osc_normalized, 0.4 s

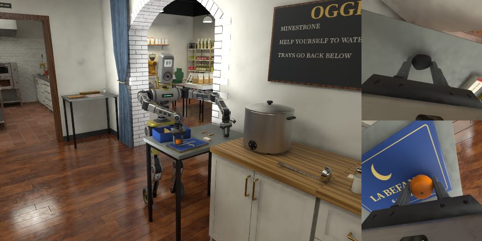R 559 -104 42, 0 -1 -100, 2 -100 1, 52. L 536 382 28, 6 2 -100, 21 -98 -1, 47. Base. Camera 2332 -956 743, -87 43 -25, 44 90 0

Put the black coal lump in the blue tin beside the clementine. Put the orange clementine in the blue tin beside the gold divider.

[-0.068, -0.017, 0.411, 0.000, 0.000, 0.000, 0.13, -0.009, -0.056, 0.444, 0.001, -0.009, -0.015, 0.23, 0.000, 0.000, 0.000]
